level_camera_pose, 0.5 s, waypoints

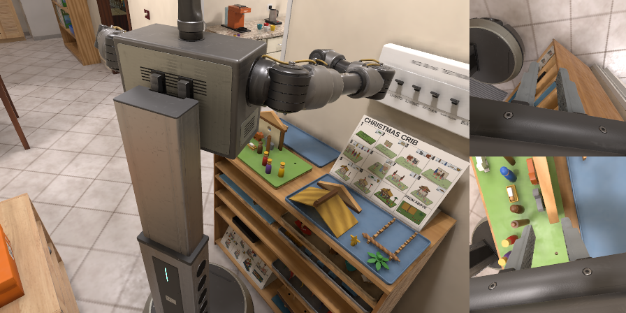R 267 611 1185, -24 92 32, 80 0 60, 36. L -284 728 1281, 0 100 0, 47 0 88, 25. Base. Camera 862, 2 59 80, 100 -4 0
R567653546476592532580500560036 L429682570500600500547500588025 B500500500

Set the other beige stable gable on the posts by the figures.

R594673505483596522580500560036 L429682570500600500547499588025
